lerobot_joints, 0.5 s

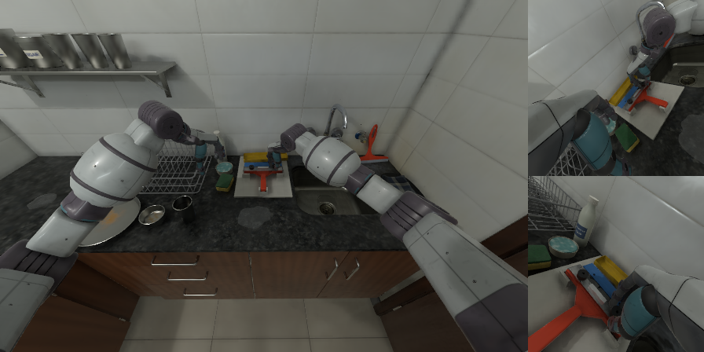R joints 78 25 -59 76 45 -63 23, 890 -57 76, 0 0 -100, 93 36 0, 18, tips 22 40 153, 34 78 154, 8 79 154. L joints 63 41 -30 110 52 -85 15, 729 207 217, 0 0 -100, -91 42 0, 87, tips 22 -5 153, 30 -111 155, 6 -112 154. Torso joints 507. Base. Head 0 42. Camera 181 0 644, 74 0 -67, 0 -100 0
{"right_j1.pos": 77.8, "right_j2.pos": 25.0, "right_j3.pos": -59.1, "right_j4.pos": 76.2, "right_j5.pos": 45.1, "right_j6.pos": -62.9, "right_j7.pos": 22.8, "right_grip.pos": 15, "right_thumb_x.pos": 21.7, "right_thumb_y.pos": 40.3, "right_thumb_z.pos": 152.8, "right_index_x.pos": 33.9, "right_index_y.pos": 77.7, "right_index_z.pos": 154.4, "right_middle_x.pos": 8.5, "right_middle_y.pos": 79.5, "right_middle_z.pos": 154.5, "left_j1.pos": 62.5, "left_j2.pos": 41.3, "left_j3.pos": -30.4, "left_j4.pos": 109.8, "left_j5.pos": 51.8, "left_j6.pos": -85.3, "left_j7.pos": 15.4, "left_grip.pos": 73, "left_thumb_x.pos": 21.5, "left_thumb_y.pos": -4.6, "left_thumb_z.pos": 153.4, "left_index_x.pos": 29.6, "left_index_y.pos": -111.5, "left_index_z.pos": 154.9, "left_middle_x.pos": 6.0, "left_middle_y.pos": -112.0, "left_middle_z.pos": 154.4, "t1.pos": 507.2, "forward.pos": 0.0, "left.pos": 0.0, "turn_left.pos": 0.0, "pan.pos": -0.1, "tilt.pos": 42.1}

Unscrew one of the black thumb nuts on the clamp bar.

{"right_j1.pos": 77.5, "right_j2.pos": 24.5, "right_j3.pos": -59.0, "right_j4.pos": 76.5, "right_j5.pos": 42.3, "right_j6.pos": -64.1, "right_j7.pos": 27.2, "right_grip.pos": 17, "right_thumb_x.pos": 21.7, "right_thumb_y.pos": 37.9, "right_thumb_z.pos": 152.9, "right_index_x.pos": 33.8, "right_index_y.pos": 79.0, "right_index_z.pos": 154.1, "right_middle_x.pos": 8.5, "right_middle_y.pos": 80.6, "right_middle_z.pos": 154.3, "left_j1.pos": 62.5, "left_j2.pos": 41.3, "left_j3.pos": -30.4, "left_j4.pos": 109.7, "left_j5.pos": 51.8, "left_j6.pos": -85.3, "left_j7.pos": 15.4, "left_grip.pos": 73, "left_thumb_x.pos": 22.2, "left_thumb_y.pos": -3.7, "left_thumb_z.pos": 153.4, "left_index_x.pos": 29.5, "left_index_y.pos": -111.2, "left_index_z.pos": 154.9, "left_middle_x.pos": 6.0, "left_middle_y.pos": -111.3, "left_middle_z.pos": 154.4, "t1.pos": 507.2, "forward.pos": 0.0, "left.pos": 0.0, "turn_left.pos": 0.0, "pan.pos": -0.1, "tilt.pos": 42.1}
